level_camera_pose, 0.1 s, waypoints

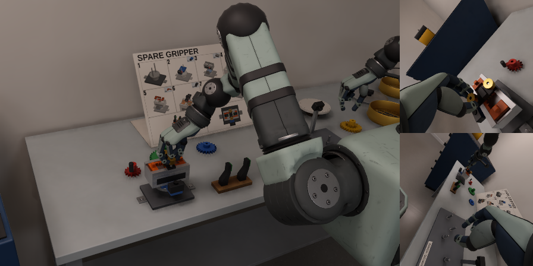R 465 502 1050, 1 100 0, -100 1 -4, 10, tips 12 23 104, 12 56 105, 5 37 62, -8 34 55. L -37 567 839, -5 100 3, 89 3 45, 15, tips 12 -25 104, 20 -52 105, 5 -53 105, -9 -36 47. Base. Camera 1520, 3 51 86, 100 -6 0
R616626512501600500400501496010t500500500i500500500m500500500r500500500 L491642460495600503589503545015t500500500i500500500m500500500r500500500 B500500500

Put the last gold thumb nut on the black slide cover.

R616626512501600500400501497011i500501500 L491642460496600501589503545000t501490498i499506498m500504498r500501501
